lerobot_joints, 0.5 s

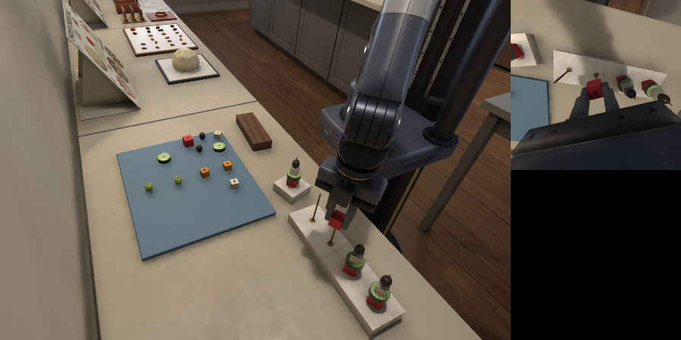R joints -41 37 97 0 46 13, 373 273 115, 0 0 -100, -48 88 0, 26. Torso joints 530. Base. Camera 714 554 590, -35 -66 -66, -90 43 5
{"j1.pos": -41.1, "j2.pos": 36.9, "j3.pos": 97.3, "j4.pos": 0.0, "j5.pos": 45.9, "j6.pos": 12.7, "grip.pos": 23, "t1.pos": 530.0, "forward.pos": 0.0, "left.pos": 0.0, "turn_left.pos": 0.0}

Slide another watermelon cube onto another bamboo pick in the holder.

{"j1.pos": -41.0, "j2.pos": 38.5, "j3.pos": 97.8, "j4.pos": 0.0, "j5.pos": 43.8, "j6.pos": 12.6, "grip.pos": 21, "t1.pos": 530.0, "forward.pos": 0.0, "left.pos": 0.0, "turn_left.pos": 0.0}
